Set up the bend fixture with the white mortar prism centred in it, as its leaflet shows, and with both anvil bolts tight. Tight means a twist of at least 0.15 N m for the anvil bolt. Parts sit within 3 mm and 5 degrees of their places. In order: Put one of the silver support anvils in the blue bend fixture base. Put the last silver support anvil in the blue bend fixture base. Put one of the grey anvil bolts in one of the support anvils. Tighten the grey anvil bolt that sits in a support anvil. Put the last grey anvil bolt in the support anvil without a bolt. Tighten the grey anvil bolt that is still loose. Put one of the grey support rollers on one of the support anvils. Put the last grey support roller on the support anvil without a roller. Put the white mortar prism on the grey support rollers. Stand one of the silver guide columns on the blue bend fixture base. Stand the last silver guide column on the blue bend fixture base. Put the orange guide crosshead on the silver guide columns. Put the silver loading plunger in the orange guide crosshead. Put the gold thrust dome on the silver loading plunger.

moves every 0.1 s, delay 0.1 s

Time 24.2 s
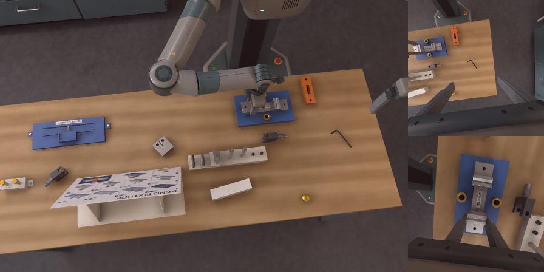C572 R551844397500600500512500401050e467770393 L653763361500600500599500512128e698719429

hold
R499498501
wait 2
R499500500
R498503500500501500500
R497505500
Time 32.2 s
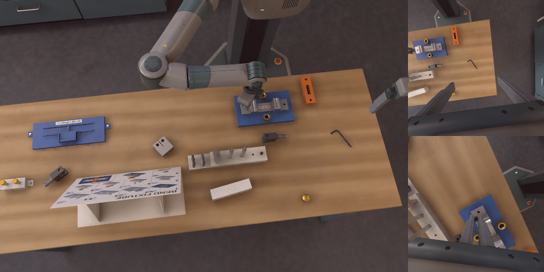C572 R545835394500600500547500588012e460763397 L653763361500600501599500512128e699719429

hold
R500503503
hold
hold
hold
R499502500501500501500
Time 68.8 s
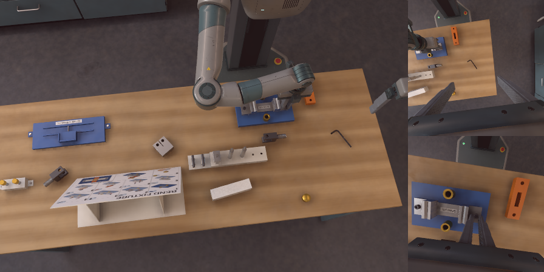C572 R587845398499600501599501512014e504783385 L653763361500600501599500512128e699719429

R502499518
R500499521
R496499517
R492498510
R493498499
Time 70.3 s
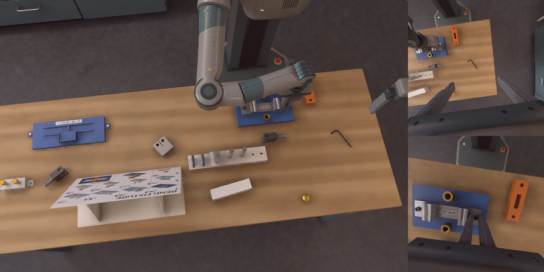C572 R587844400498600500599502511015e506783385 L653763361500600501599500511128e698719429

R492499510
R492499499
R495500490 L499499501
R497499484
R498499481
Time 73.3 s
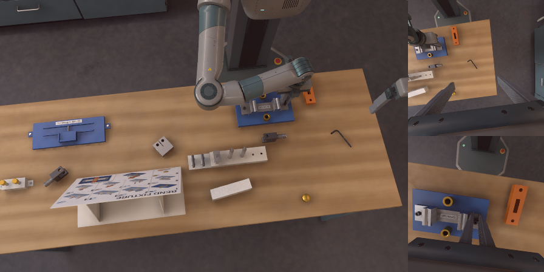C572 R586844403499600500599501512014e505784385 L653763361500600500599500512128e699719429

R496499485
R498499482
R503499485
R507499492
R507499503
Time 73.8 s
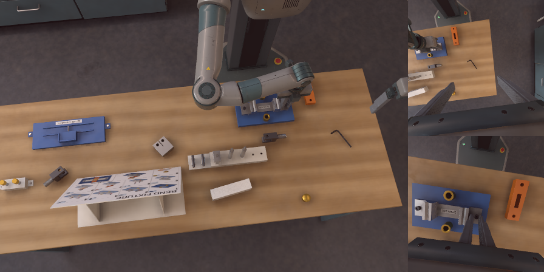C572 R587844399499600501599500512014e503783385 L653763361500600500599500512128e699719429

R504499512
R503499518
R501499521
R496499517
R492499510
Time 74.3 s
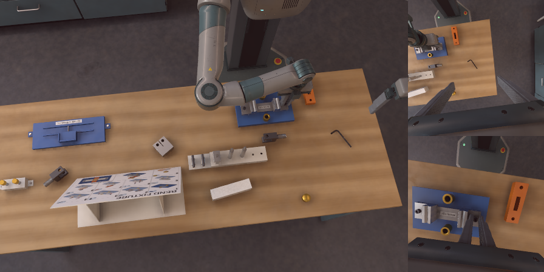C572 R587844402498600500599502511015e506783385 L653763361500600501599500512128e698719429

R493499499
R495500489
R497500482
R498500480
R503500485
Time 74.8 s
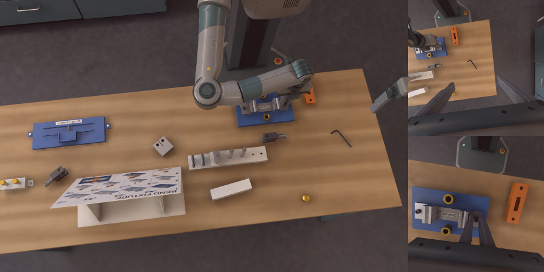C572 R587844401500600500599500512015e504783385 L654763362500600500599500512128e699719429

R507499492
R506499503
R504499512
R502499519
R501499522
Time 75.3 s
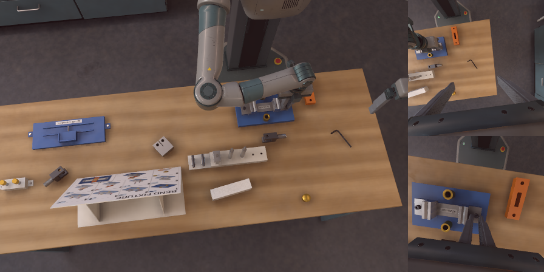C572 R587845399499600500599501511015e505783385 L653763361500600501599500511128e698719429

R497498518
R493498511
R493499499
R495500490
R497500483
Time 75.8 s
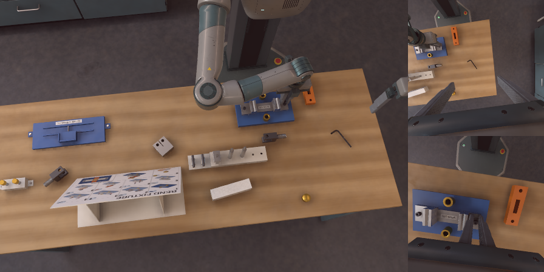C572 R586844403499600500599501512014e505783385 L654763362500600500599500512128e699719429

R498500481
R502500485
R506499492
R506499502
R504499511
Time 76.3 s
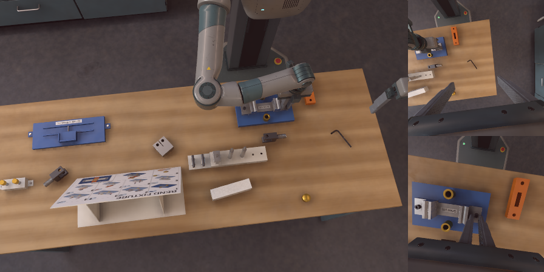C572 R587845398499600500599501512014e504783385 L653763361500600500599500512128e699719429

R500499513
R497499510
R497499507
hold
hold
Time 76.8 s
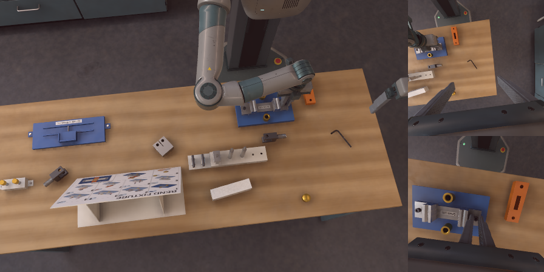C572 R587844401499600500599501512014e505783385 L653763362500600500599500512128e699719429

hold
hold
hold
R499499501
R498499501
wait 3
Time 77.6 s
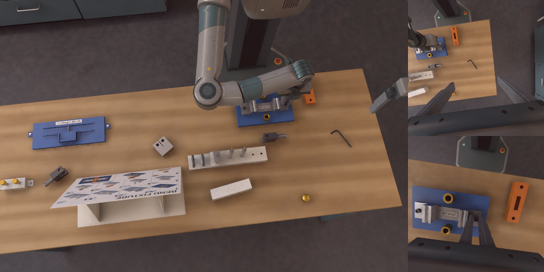C572 R587844401499600500599501512014e504783385 L653763361500600500599500512128e699719429

R499499501500500500486
hold
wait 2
R498499501500512500500
R498499501500532500500
R499499501500552500500
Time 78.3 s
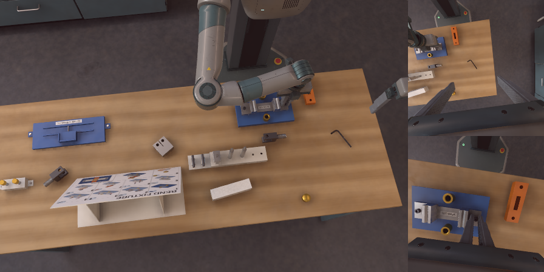C572 R587844401499600500600501510012e504783385 L653763361500600500599500512128e699719429

R499499501499565500500e501509502
R498499501499570500500e501500500
R498499500499571500500
R498499501500571500500
R498499501500571500500e500503501
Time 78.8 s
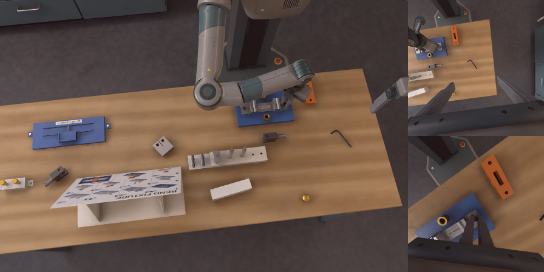C572 R587844401500600500576500435011e505785385 L653763361500600500599500512128e699719429

R498499501500572500500e499495499
R498499501499572500500
R499499502499560500500
R500499502499539499500
R500499501500519499515
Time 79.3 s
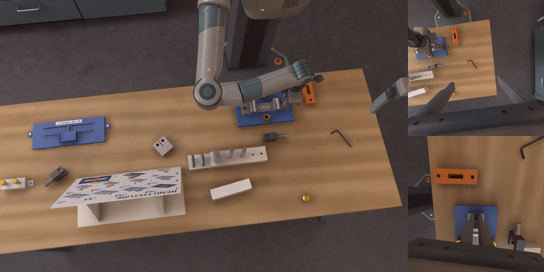C572 R586844401499600500499500400012e504785385 L653763361500600500599500512128e699719429

R499499501500506500507
hold
R499499501
hold
hold
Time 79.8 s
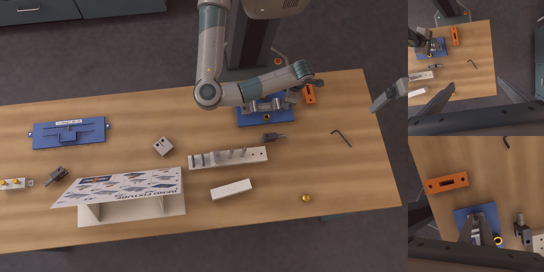C572 R586844401499600500475499403018e505786385 L653763361500600500599500512128e699719429

R500486501
R497474500e498475495
R482465494500498499500e481460495
R463466486500497500500e460461499
R443473476500495500500e438471507
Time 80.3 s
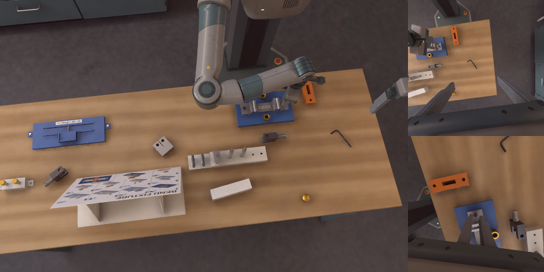C572 R584837400500600499476499403018e504780384 L653763361500600500599500512128e699718429

R429481469501493500540e425481515
R422486465501492500540
R419489463501492500535
R420488463500492500500
R420488463500492500500
